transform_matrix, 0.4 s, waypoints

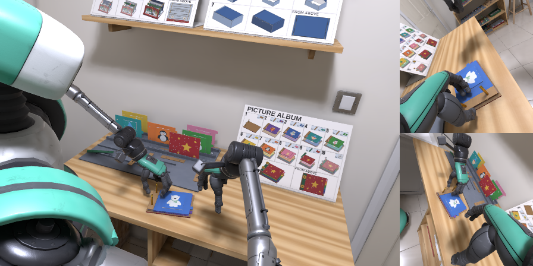R 448 16 167, -1 -2 -100, 13 99 -2, 86, tips 15 -4 124, 24 97 126, 6 97 125, -10 41 66, -21 39 60. L 383 252 36, -2 -9 -100, -80 59 -4, 34, tips 15 -22 124, 23 -71 125, 6 -71 125, -10 -41 69, -21 -39 60. Base. Camera 74 -478 679, 49 75 -45, 86 -51 8
right matrix: -0.991 0.132 -0.013 0.448 0.132 0.991 -0.015 0.016 0.011 -0.017 -1.000 0.167; gripper: 0.086; thumb: 0.015 -0.004 0.124; index: 0.024 0.097 0.126; middle: 0.006 0.097 0.125; ring: -0.010 0.041 0.066; little: -0.021 0.039 0.060
left matrix: -0.596 -0.803 -0.015 0.383 -0.799 0.595 -0.088 0.252 0.080 -0.041 -0.996 0.036; gripper: 0.034; thumb: 0.015 -0.022 0.124; index: 0.023 -0.071 0.125; middle: 0.006 -0.071 0.125; ring: -0.010 -0.041 0.069; little: -0.021 -0.039 0.060
base: 0.000 0.000 0.000

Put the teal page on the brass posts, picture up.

right matrix: -0.991 0.135 -0.013 0.447 0.135 0.991 -0.013 0.016 0.011 -0.014 -1.000 0.168; gripper: 0.085; thumb: 0.016 -0.004 0.124; middle: 0.006 0.098 0.125; ring: -0.010 0.041 0.065
left matrix: -0.595 -0.804 -0.022 0.382 -0.800 0.594 -0.088 0.251 0.083 -0.035 -0.996 0.076; ring: -0.010 -0.041 0.066; little: -0.021 -0.039 0.059
